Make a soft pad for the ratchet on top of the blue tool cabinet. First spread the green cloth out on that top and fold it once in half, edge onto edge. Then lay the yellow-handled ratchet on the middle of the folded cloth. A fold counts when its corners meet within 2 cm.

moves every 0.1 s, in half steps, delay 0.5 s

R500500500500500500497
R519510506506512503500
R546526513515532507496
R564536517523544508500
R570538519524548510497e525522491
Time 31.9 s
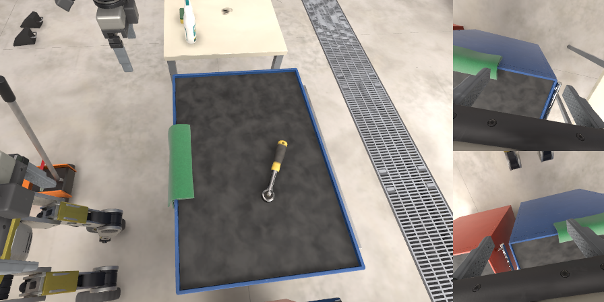C563 R435597268500600500488500599110e410556201 L445609375500600500488500599110e376570385

R568538520524548510500e524522494
R569538522523548508496e524524494
R569538522525548509500e523526492
R568538520525548509497
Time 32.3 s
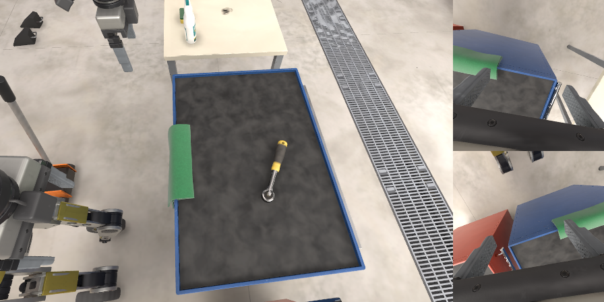C563 R442601269497600508504492600103e413558201 L445609375500600500488500599110e376570385

R567536518524548507500
R568536520523546508496
R568538520524546510500
R568538520525548509497
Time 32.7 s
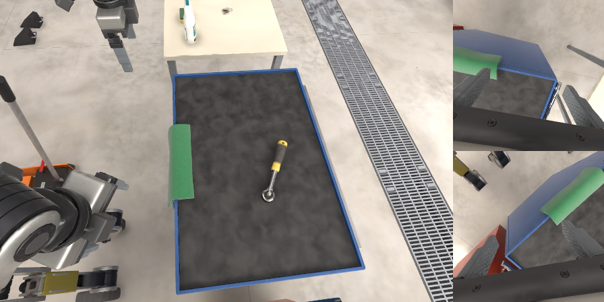C563 R459610274497595530544475586096e420565199 L446609375500600500488500599110e376571385

R568538520524548507500e518520504
R568536520523548508497e516516509
R569536522524548510500e518520513
R568538520525548509496e519522514
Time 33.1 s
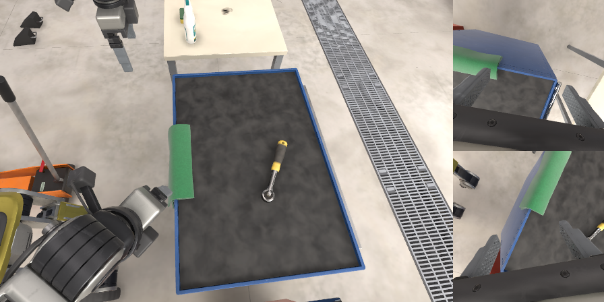C563 R472617278503590544570467563089e424569198 L445609375500600500488500599110e376571385

R568538520524546507500
R566536521523546508497
R567538523524548510500
R567538523525548509496
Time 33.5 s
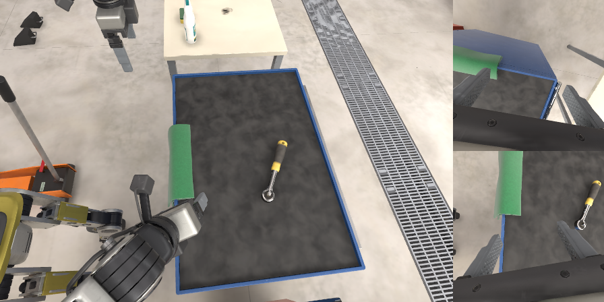C563 R487626282515581556589464527083e428574199 L445609375500600500488500599110e376570385

R566536521524548507500
R568536520523548508497
R567536523524548510500
R567538523524548510497
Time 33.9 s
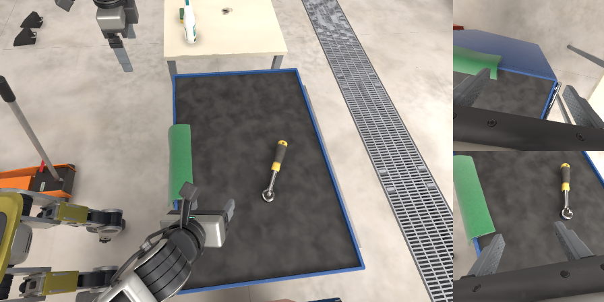C563 R502634287531572562595470488076e433580204 L445609375500600500488500599110e376570385

R569538522523548508500
R569536522523548508500
R548526517519534506500
R519510510508516502500
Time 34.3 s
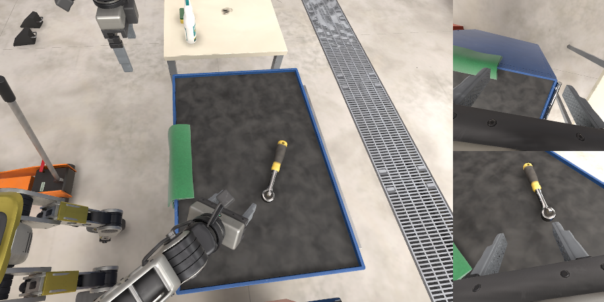C563 R519643291551563559583484446069e438586216 L445609375500600500488500599110e376570385

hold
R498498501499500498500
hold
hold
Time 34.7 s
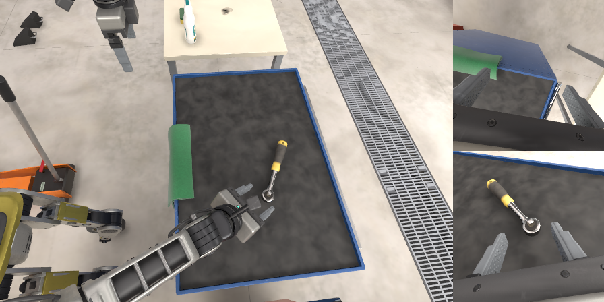C563 R532651295564558550562500421066e440595231 L446609375500600500488500599110e376570385

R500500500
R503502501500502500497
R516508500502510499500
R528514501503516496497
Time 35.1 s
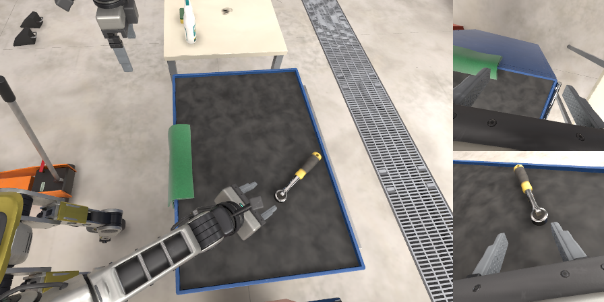C563 R533651296566557549560500420066e439595232 L445609375500600500488500599110e376570385

R532516501502520495500
R531516499502520495497
R530516502505518493500
R531514506506514490500
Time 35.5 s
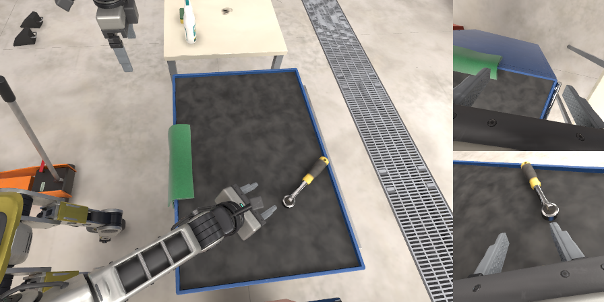C563 R533651296566557548559500419063e440595232 L445609375500600500488500599110e376570385

R530512509507510487500
R526510511507504485497
R524508514508502482500
R520506512508502482500
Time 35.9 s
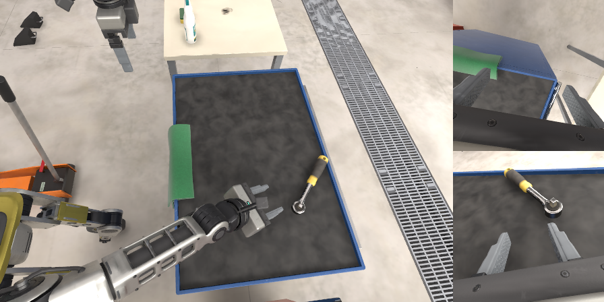C563 R540655296575554539547500412057e440603237 L445609375500600500488500599110e376570385

R512506505e490552515
R505502497
hold
hold
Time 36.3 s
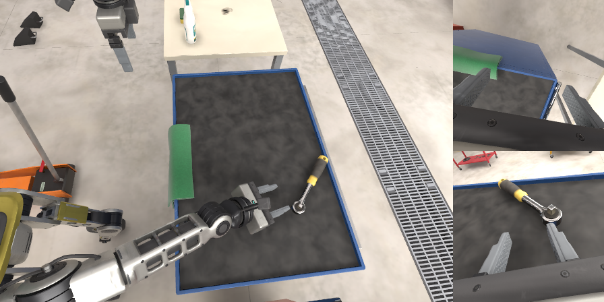C563 R547658298583542538541500409054e439618244 L445609375500600500488500599110e376570385

hold
L500504500
Re503498496 L500512500e500510500
R500498500e505494493 L500520500e500520500
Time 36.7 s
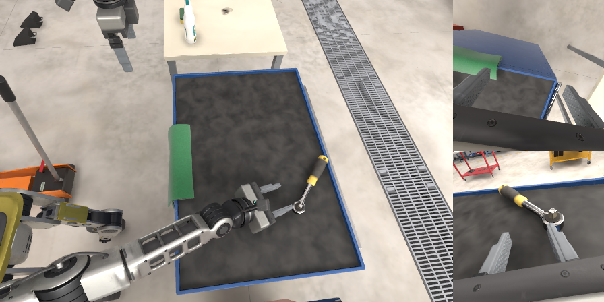C563 R548658298585538538541500409054e438624246 L445609375500600500488500599110e376571385

Re505494493 L500524500e500526500
Re505498493 L500528500e500530500
R500498500e504502491 L500534500e500536500
Re502506492 L500538500e500538500
Re501508493 L500538500e500538500
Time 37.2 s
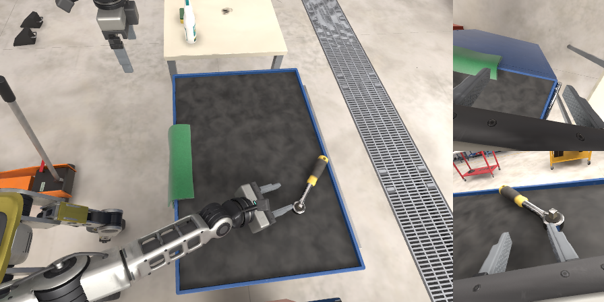C563 R548659298585538538541500409054e439624245 L445611375500600500488500599110e376573385

Re501512493 L500538500e500538500
Re501514493 L500540500e500538500
R500500500e500516496 L500538500e500538500
Re500518496 L500532500e499536498
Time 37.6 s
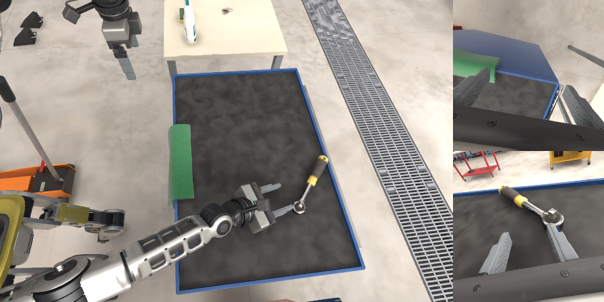C563 R548658298585537538541500409054e440624244 L445618375500600500488500599110e376580385

Re500516496 L500528500e501530497
R500502500e499514498 L500522500e500522500
Re500510500 L500514500e500516500
L500508500
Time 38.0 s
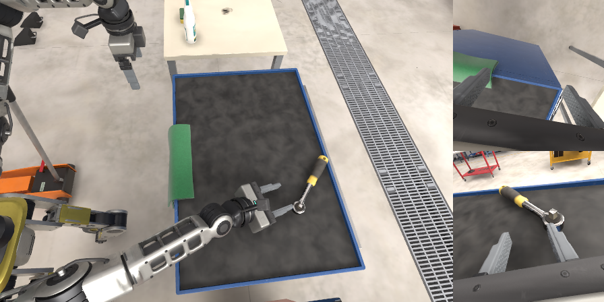C563 R548658298585537538541500409054e440627242 L446627375500600500488500599110e376589385

L500504500
hold
hold
hold
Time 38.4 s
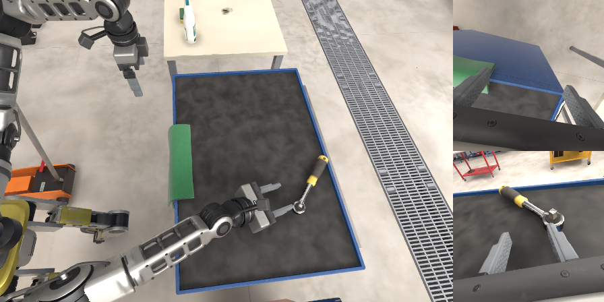C563 R548658298585538538541500409054e440630242 L445632375500600500488500599110e376593385

hold
R501500497500500500528
R502500495500500500540
R503500494500500500538
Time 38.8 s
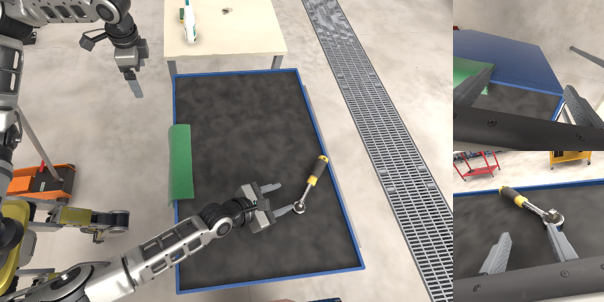C563 R548658298585538538541500409054e440630242 L445633375500600500488500599110e376594385

R503500494
R503500496502494499500e507512483
R504498498503488496500
R505498497503486494500
R506494499502486492500
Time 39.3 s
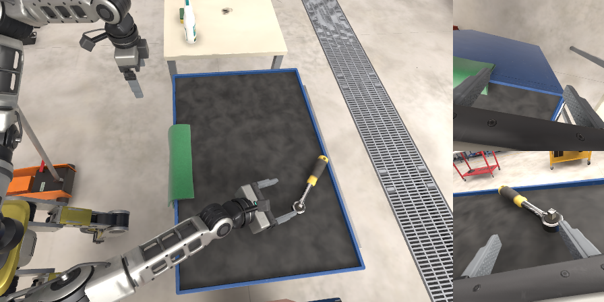C563 R549658298585538538541500409108e440630241 L445633375500600500488500599110e376594385

R507492501503486494500
R508496498503486494500
R501500502503488496500
R496500509501492497500
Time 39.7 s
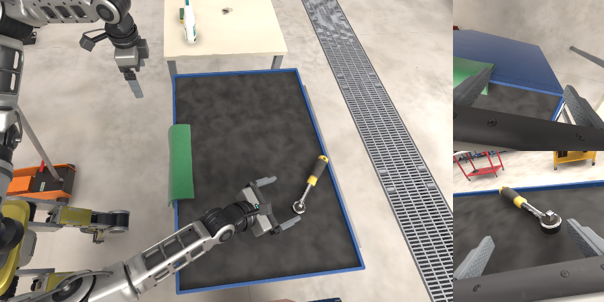C563 R549658297583536542545500411110e441632239 L445633375500600500488500599110e376594385

R493498513
R493500515500496500500
R492498514499498503500
R485502518496500505500
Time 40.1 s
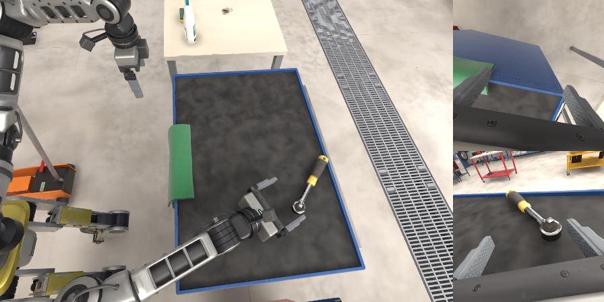C563 R551657297580531551554500416110e441638238 L445633375500600500488500599110e376594385

R485500515496500505500
R485502515497500506500
R485502518497502506500
R485502518495502507500
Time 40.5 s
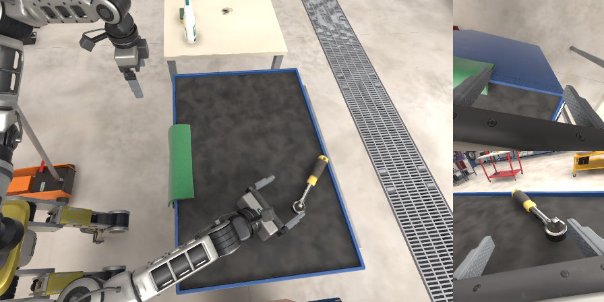C563 R549657299578530555558500418110e441639239 L445633375500600500488500599110e376594385

R485500515495502507500
R485500515497504506500
R486500519497504506500
R486500519495504507500
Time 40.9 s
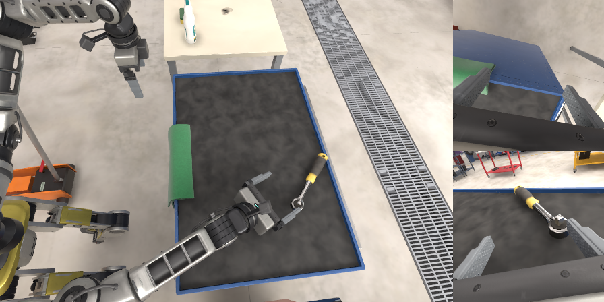C563 R547657302577534554557500418110e441636238 L445633375500600500488500599110e376594385

hold
R496500502
hold
R500500500
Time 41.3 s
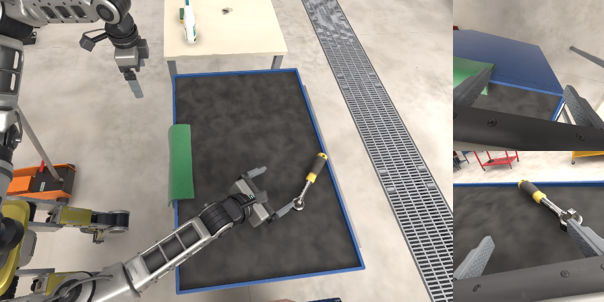C563 R543657306576540550555500416110e440632240 L445633375500600500488500599110e376594385

R502498499
R507494492503502496500
R514488483505504493500
R518486479506504490500
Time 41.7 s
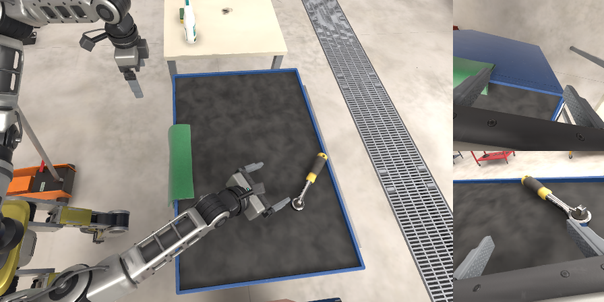C563 R542657308576543548554500416110e440631241 L445633375500600500488500599110e376594385

R517490481506502490500
R516494484508498489500
R515498485508496489500
R514500488506496490500
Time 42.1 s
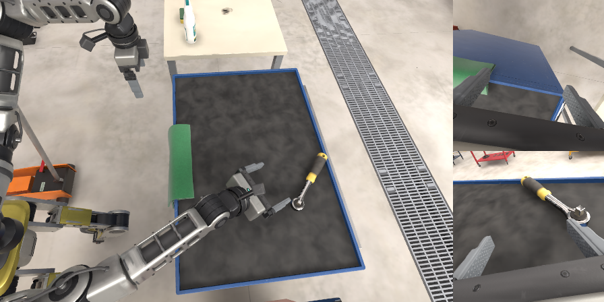C563 R542656307577542548553500415110e440631241 L445633375500600500488500599110e376594385

R513498491506494490500
R511498496506494490500
R511496499508496489500
R510490506507496487500
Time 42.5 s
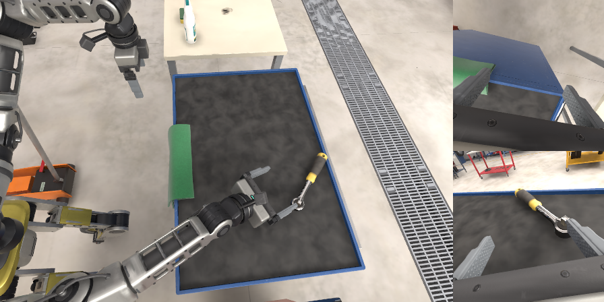C563 R546654303580532550553500415110e441632237 L445633375500600500488500599110e376594385

R512500505506496490500
R505512502e490524533 Le499500498
Re496504514
hold
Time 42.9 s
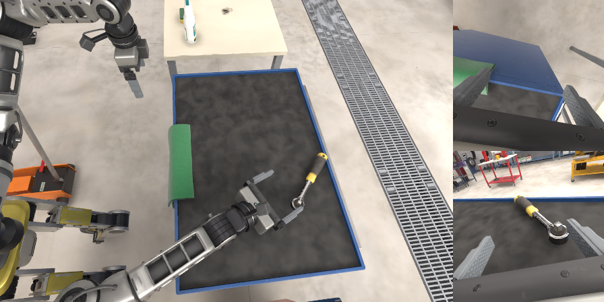C563 R549654301581524554556500417110e442638236 L445633375500600500488500599110e376594385

hold
hold
R500498500
R498498501
